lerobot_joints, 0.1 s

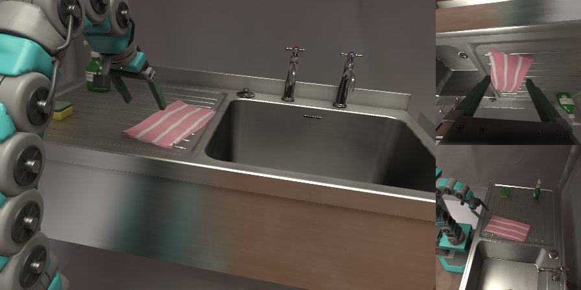R joints -3 -5 2 15 -10 34 7, 399 -49 1006, 56 -9 -82, 17 99 0, 80. Torso joints 200. Camera -303 -341 1259, 89 14 -43, 19 -98 7
{"j1.pos": -2.7, "j2.pos": -4.7, "j3.pos": 1.8, "j4.pos": 14.7, "j5.pos": -10.4, "j6.pos": 33.6, "j7.pos": 7.0, "grip.pos": 100, "t1.pos": 199.7}

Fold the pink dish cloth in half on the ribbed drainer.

{"j1.pos": -2.8, "j2.pos": -4.6, "j3.pos": 1.3, "j4.pos": 14.4, "j5.pos": -9.9, "j6.pos": 34.4, "j7.pos": 7.6, "grip.pos": 100, "t1.pos": 199.7}
